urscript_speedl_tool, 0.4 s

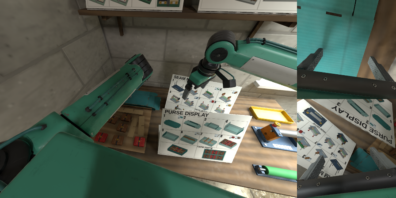R 214 327 334, 2 99 14, -84 9 -53, 110. L -152 643 655, 0 100 0, 16 0 99, 110. Base. Head 17 49. Camera 1529, 0 75 66, 100 0 0

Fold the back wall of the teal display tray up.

speedl(in_tool([0.000, 0.001, -0.001, 0.00, 0.00, 0.00]), a=5) # right
rq_move(0) # right
speedl(in_tool([0.002, 0.003, 0.024, 0.03, 0.00, 0.00]), a=5) # left
rq_move(0) # left
set_base([0.000, 0.000, 0.000])
set_head([0.00, 0.00])
